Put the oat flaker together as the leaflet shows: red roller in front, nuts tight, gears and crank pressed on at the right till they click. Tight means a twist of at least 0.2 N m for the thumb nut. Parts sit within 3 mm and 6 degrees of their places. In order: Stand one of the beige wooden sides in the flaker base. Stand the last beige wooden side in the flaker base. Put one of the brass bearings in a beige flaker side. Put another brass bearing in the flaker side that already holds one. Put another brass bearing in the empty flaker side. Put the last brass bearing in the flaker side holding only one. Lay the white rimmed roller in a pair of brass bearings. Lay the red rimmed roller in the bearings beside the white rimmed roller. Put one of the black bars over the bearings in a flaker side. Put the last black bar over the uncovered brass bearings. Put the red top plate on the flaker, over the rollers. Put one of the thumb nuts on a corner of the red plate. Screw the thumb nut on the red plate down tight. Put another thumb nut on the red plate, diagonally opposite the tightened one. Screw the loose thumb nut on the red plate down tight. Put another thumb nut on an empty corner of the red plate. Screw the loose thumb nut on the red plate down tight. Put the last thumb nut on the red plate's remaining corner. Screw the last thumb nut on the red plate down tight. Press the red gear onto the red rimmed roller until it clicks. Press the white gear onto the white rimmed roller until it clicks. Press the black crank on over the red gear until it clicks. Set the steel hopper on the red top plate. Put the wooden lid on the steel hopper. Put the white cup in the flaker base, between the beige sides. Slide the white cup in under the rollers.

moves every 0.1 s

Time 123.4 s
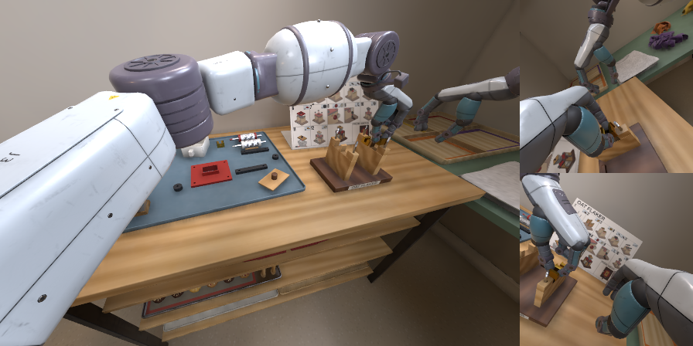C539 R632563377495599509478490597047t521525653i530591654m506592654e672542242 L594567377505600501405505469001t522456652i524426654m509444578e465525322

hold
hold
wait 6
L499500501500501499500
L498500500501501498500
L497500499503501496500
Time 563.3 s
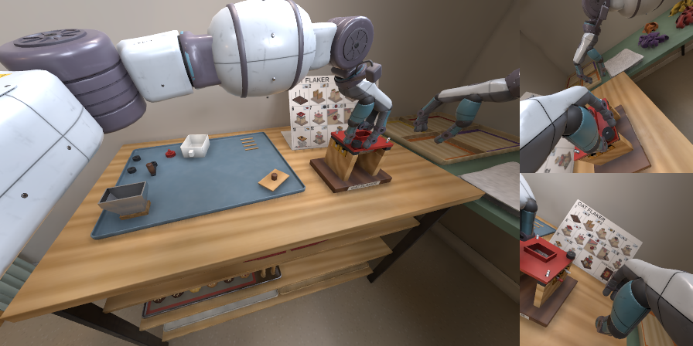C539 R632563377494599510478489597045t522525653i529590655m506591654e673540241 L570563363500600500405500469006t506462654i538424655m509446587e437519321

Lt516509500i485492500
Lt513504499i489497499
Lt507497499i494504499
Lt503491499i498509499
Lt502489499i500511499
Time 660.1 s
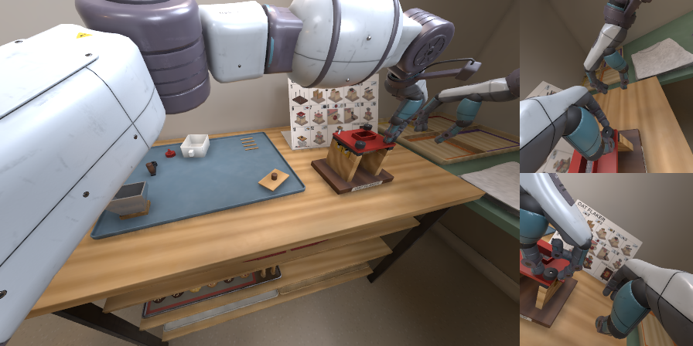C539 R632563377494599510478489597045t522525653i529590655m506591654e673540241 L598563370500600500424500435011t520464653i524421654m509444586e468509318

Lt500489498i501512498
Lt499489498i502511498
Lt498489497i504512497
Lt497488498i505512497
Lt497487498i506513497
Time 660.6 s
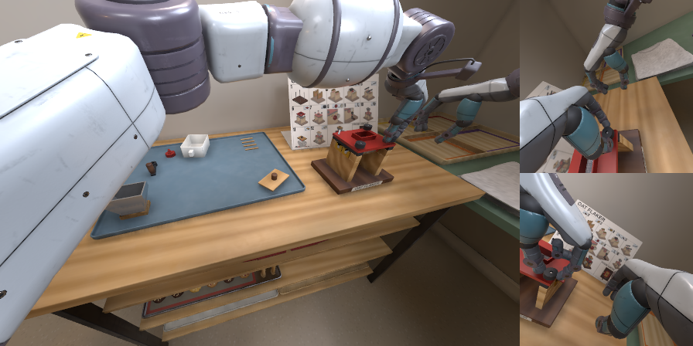C539 R632563377494599510478489597045t522525653i529590655m506591654e673540241 L598562370500600500424500435009t517462653i526422655m509444586e468509318

Lt497486498i505513497
Lt498486498i504514497
Lt499486498i502514497
Lt501487498i501513497
Lt498496500i503504499
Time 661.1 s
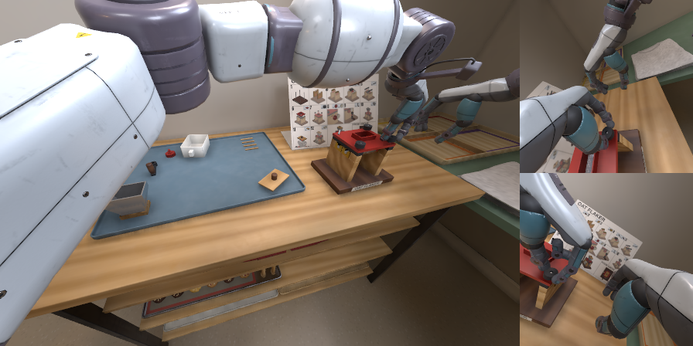C539 R632563377494599510478489597045t522525653i529590655m506591654e673540241 L598562370500600500424500435000t507456653i536428655m509444586e468509318

Lt496499500i504501499
Lt496501500i503499499
Lt500504499i499496499
Lt508508500i493493500
Lt514509500i487492500
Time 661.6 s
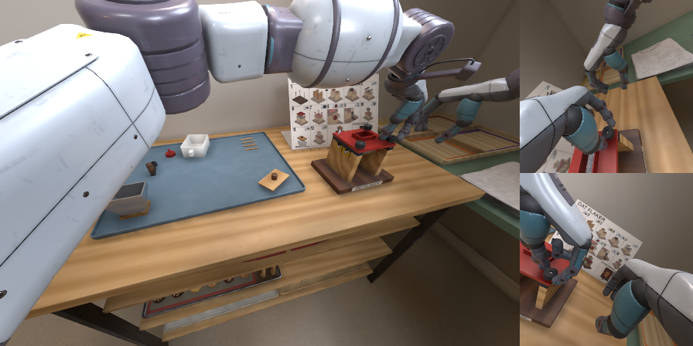C539 R632563377494599510478489597045t522525653i529590655m506591654e673540241 L598563370500600500424500435004t506459652i537425654m509444586e468509318

Lt515507500i487494500
Lt510501499i491500499
Lt505494499i496507499
Lt502489498i499511498
Lt499489498i501511498
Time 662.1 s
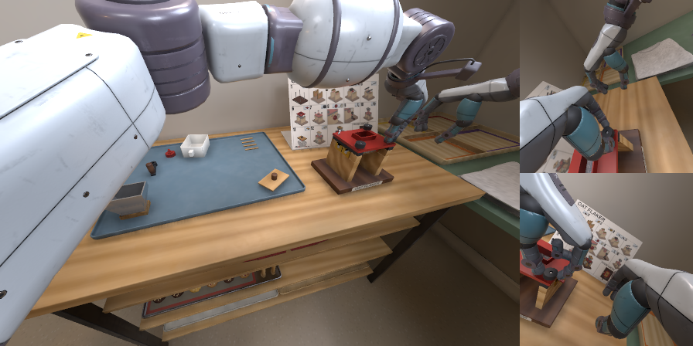C539 R632563377494599510478489597045t522525653i529590655m506591654e673540241 L598562370500600500424500435009t521463652i523422654m509444586e468509318

Li502511498
Lt498490498i503511498
Lt497489498i504511497
Lt496488498i505512497
Lt496487498i506513497
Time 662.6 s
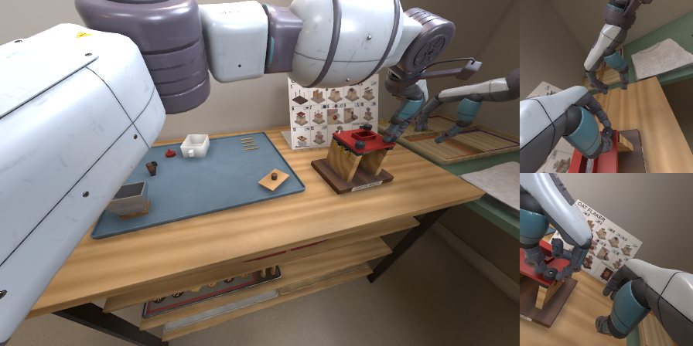C539 R632563377494599510478489597045t522525653i529590655m506591654e673540241 L598562370500600500424500435007t515461653i529423655m509444586e468509318

Lt496486498i505513497
Lt498486498i504514497
Lt499486498
Lt497495499i502505499
Lt496497499i503502499
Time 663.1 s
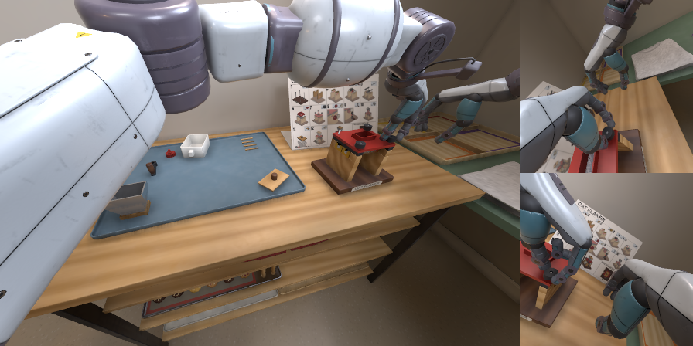C539 R632563377494599510478489597045t522525653i529590655m506591654e673540241 L598562370500600500424500435000t506456653i538428655m509444586e468509318

Lt496500499i504500499
Lt499502500i501498499
Lt505506500i496494500
Lt512509500i489492500
Lt515508500i486493500
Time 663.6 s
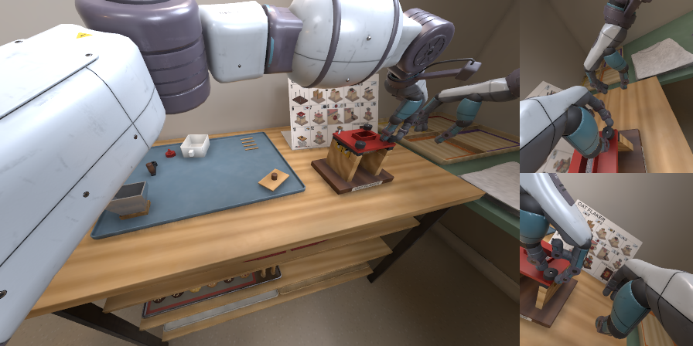C539 R632563377494599510478489597045t522525653i529590655m506591654e673540241 L598563370500600500424500435009t512462652i533421654m509444586e468509318

Lt512504500i489498500
Lt506497499i494504499
Lt503491499i499509499
Lt502489498i501511498
Lt499490498i501511498
Lt498490498i502511497
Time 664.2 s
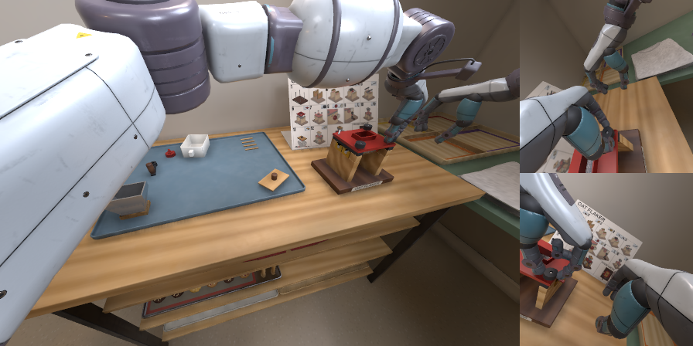C539 R632563377494599510478489597045t522525653i529590655m506591654e673540241 L598562370500600500424500435009t521462652i524422655m509444586e468509318

Lt497489498i503511497
Lt496488498i505512497
Lt496487498i506512497
Lt496486498i505513497
Lt497486498i504514497
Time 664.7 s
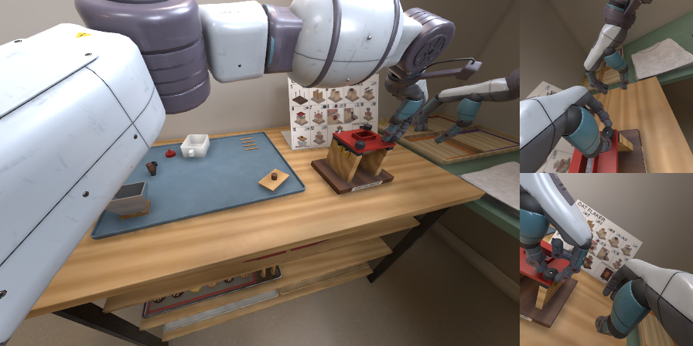C539 R632563377494599510478489597045t522525653i529590655m506591654e673540241 L598562370500600500424500435006t513460653i532424655m509444586e468509318

Lt499486498i502514497
Lt501486498i500514497
Lt497496499i502504499
Lt496499499i504501499
Lt497500500i503499499
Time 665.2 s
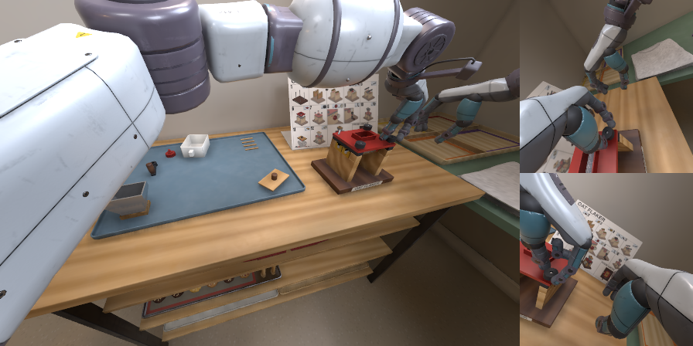C539 R632563377494599510478489597045t522525653i529590655m506591654e673540241 L598562370500600500424500435000t505456652i539428655m509444586e468509318

Lt502504500i498496499
Lt509508500i491492500
Lt514509500i486492500
Lt514505500i488496500
Lt509500499i493502499
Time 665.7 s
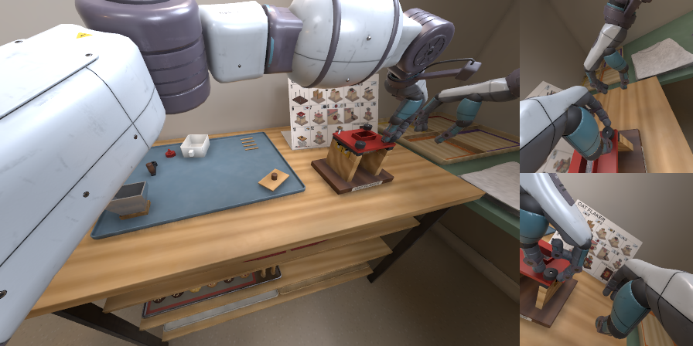C539 R632563377494599510478489597045t522525653i529590655m506591654e673540241 L598563370500600500424500435012t517465653i527420654m509444586e468509318

Lt504493499i497507499
Lt502489498i500511498
Lt500489498i501511498
Lt499490498i502511498
Lt498489498i503511498
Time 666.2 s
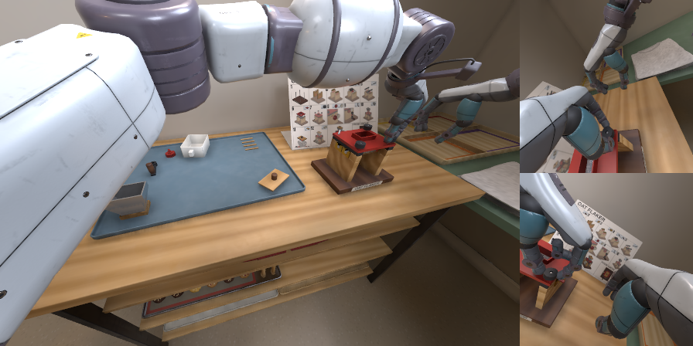C539 R632563377494599510478489597045t522525653i529590655m506591654e673540241 L598562370500600500424500435009t520463653i524422655m509444586e468509318

Lt497489498i504512497
Lt496488498i505512497
Lt496486498i506513497
Lt496485498i505514497
Lt498485498i503514497
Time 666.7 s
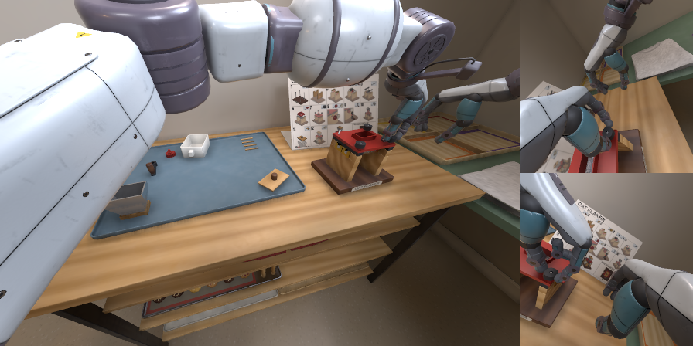C539 R632563377494599510478489597045t522525653i529590655m506591654e673540241 L598562370500600500424500435005t512460653i534424656m509444586e468509318

Lt500485497i501514496
L500502501t497495499i502505499
Lt496498499i503502499
Lt496500499i503500499
Lt500502499i500497499
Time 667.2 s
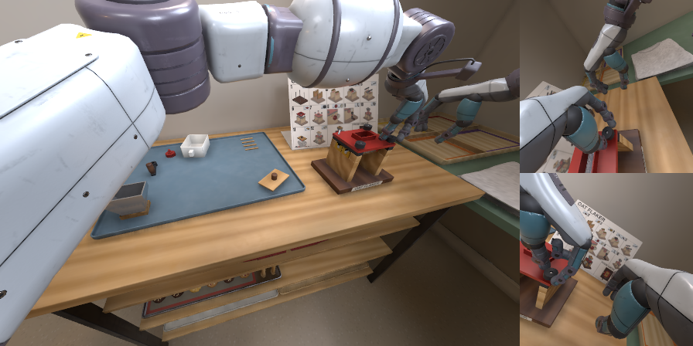C539 R632563377494599510478489597045t522525653i529590655m506591654e673540241 L598563370500600500424500435000t504457652i540428655m509444586e468509318

Lt507506500i494493500
Lt513509500i488492500
Lt515508500i486494500
Lt510502500i490499500
Lt505495499i495505499
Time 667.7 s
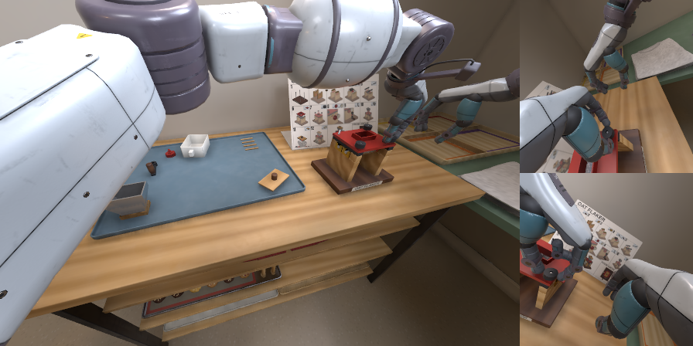C539 R632563377494599510478489597045t522525653i529590655m506591654e673540241 L598563370500600500424500435013t519465652i526419655m509444586e468509318

Lt503490499i499511498
Lt502488498i500512498
Lt500489498i502512498
Lt498489498i503511497
Lt498488498i505512497
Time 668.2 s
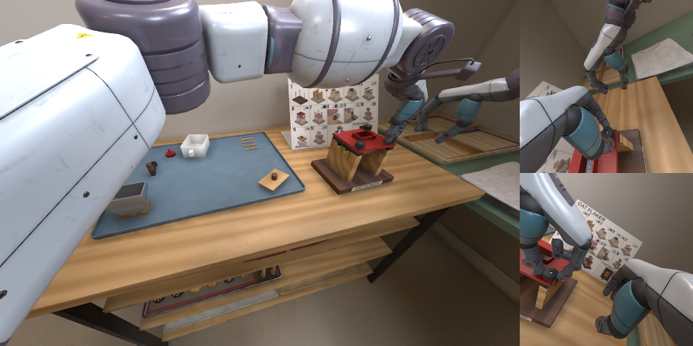C539 R632563377494599510478489597045t522525653i529590655m506591654e673540241 L598563370500600500424500435010t519463653i524421655m509444586e468509318

Lt497487498i505513497
Lt497487498i505513497
Lt497486498i504514497
Lt498486498i503514497
Lt500486498i502514497
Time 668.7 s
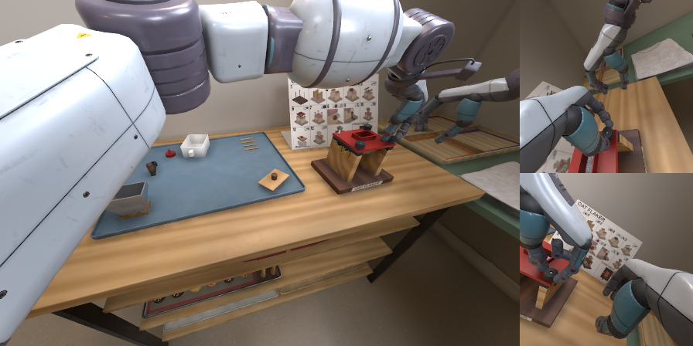C539 R632563377494599510478489597045t522525653i529590655m506591654e673540241 L598562370500600500424500435003t510458653i534426655m509444586e468509318

hold
Lt497497500i503502499
Lt496500500i504500499
Lt497502500i502498499
Lt503506499i497495499
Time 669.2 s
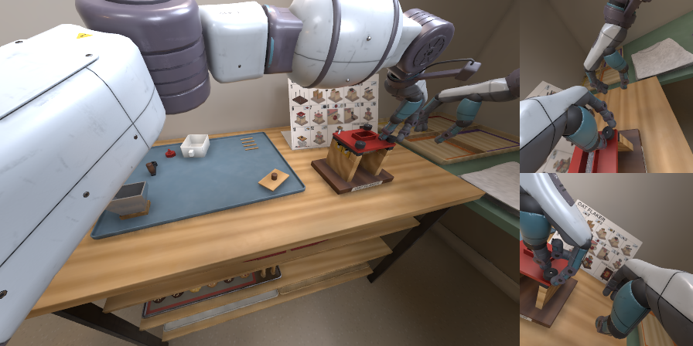C539 R632563377494599510478489597045t522525653i529590655m506591654e673540241 L598563370500600500424500435000t504456653i540428655m509444586e468509318

Lt510509500i490492500
Lt515509500i486492500
Lt513505500i488496500
Lt508498499i493503499
Lt504492499i498509499
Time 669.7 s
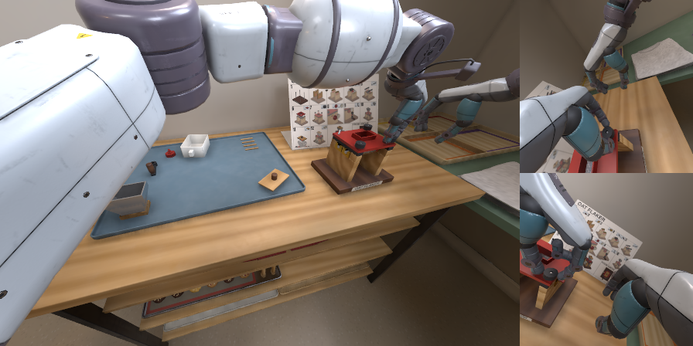C539 R632563377494599510478489597045t522525653i529590655m506591654e673540241 L598563370500600500424500435012t520464652i524420654m509444586e468509318

Lt502489498i501511498
Lt500490498i502511498
Lt499490498
Lt497489498i503511497
Lt496489498i504511497
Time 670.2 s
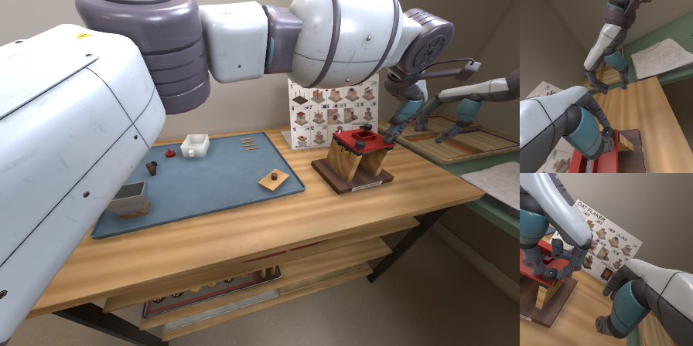C539 R632563377494599510478489597045t522525653i529590655m506591654e673540241 L598563370500600500424500435009t519462653i525422655m509444586e468509318

Lt496488498i506512497
Lt496487498i505513497
Lt497486498i504514497
Lt499486498i503514497
Lt500486498
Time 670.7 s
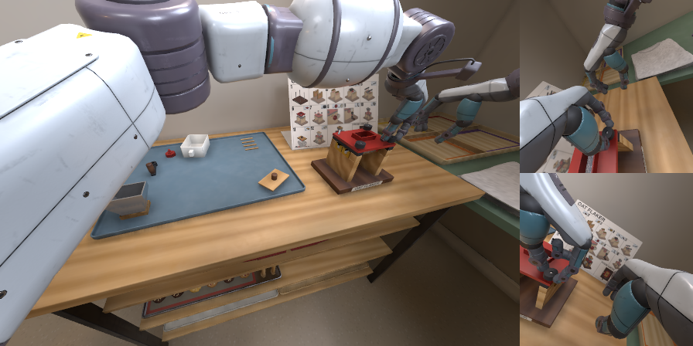C539 R632563377494599510478489597045t522525653i529590655m506591654e673540241 L598562370500600500424500435002t509458653i535426655m509444586e468509318

Lt497496499i503504499
Lt496499499i503501499
L500501500i503500499
Lt501504500i499496499
Lt508508500i493493500
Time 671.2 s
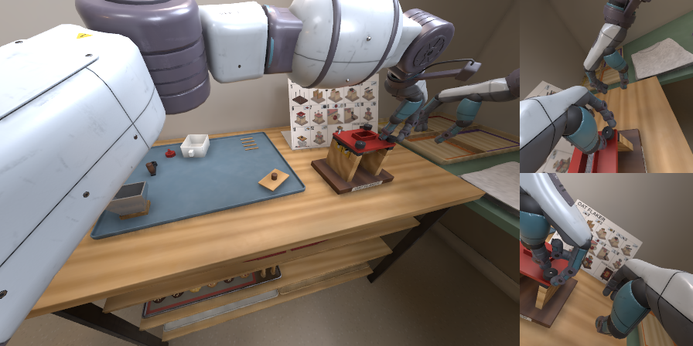C539 R632563377494599510478489597045t522525653i529590655m506591654e673540241 L598563370500600500424500435000t504456652i540428654m509444586e468509318

Lt513509500i487491500
Lt514507500i486494500
Lt510501500i491500500
Lt505494499i496507499
Lt502489498i500511498
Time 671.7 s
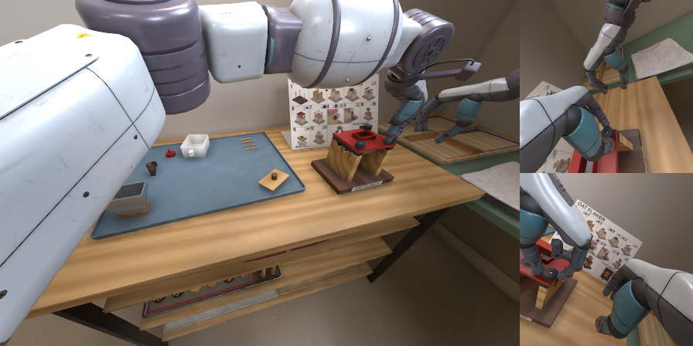C539 R632563377494599510478489597045t522525653i529590655m506591654e673540241 L598563370500600500424500435011t521464652i524421654m509444586e468509318

Lt499489498i501512498
Li502511498
Lt498490498i503511497
Lt497489498i504512497
Lt496488498i505512497
Lt496487498i506513497
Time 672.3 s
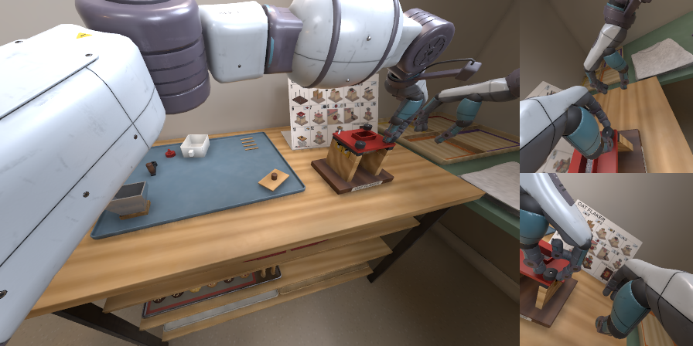C539 R632563377494599510478489597045t522525653i529590655m506591654e673540241 L598563370500600500424500435008t517462653i527422655m509444586e468509318

Lt496486498i505514497
Lt498485498i504514497
Lt499485498i501514497
Lt497494499i502506499
Lt497497499i503503499
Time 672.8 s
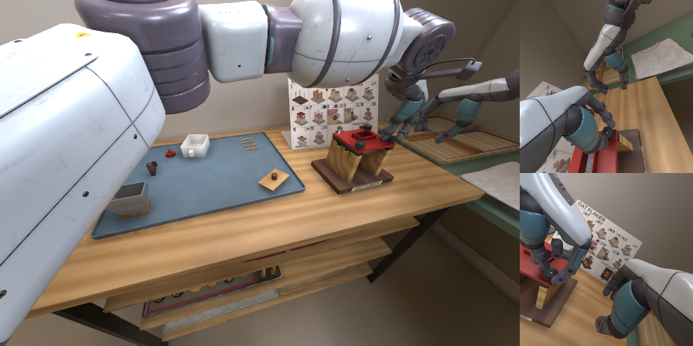C539 R632563377494599510478489597045t522525653i529590655m506591654e673540241 L598562370500600500424500435000t507457653i537428656m509444586e468509318

Lt496499500i503501499
Lt499501500i501498499
Lt505505500i495494500
Lt512508500i489492500
Lt515508500i486493500
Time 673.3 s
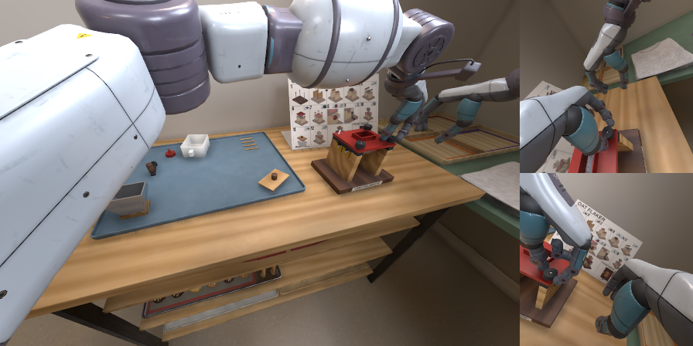C539 R632563377494599510478489597045t522525653i529590655m506591654e673540241 L598563370500600500424500435007t510461653i535423655m509444586e468509318

Lt511504499i489498499
Lt506497499i494504499
Lt503491498i498510498
Lt503488498i501512498
Lt500489498i502512498
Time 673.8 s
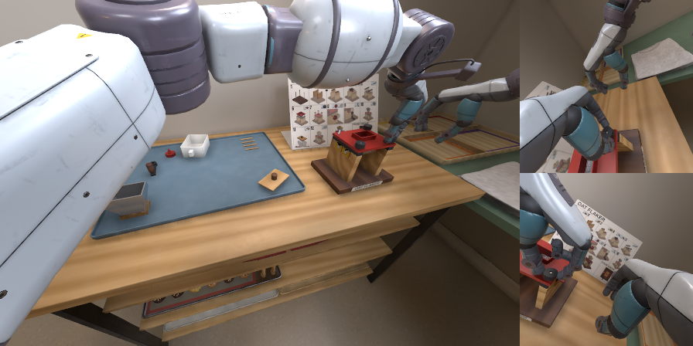C539 R632563377494599510478489597045t522525653i529590655m506591654e673540241 L598563370500600500424500435010t520463652i523421655m509444586e468509318

Lt499489498i503512498
Lt498489498i504512497
Lt497488498i505513497
Lt496487497i505513496
Lt496485498i505514497
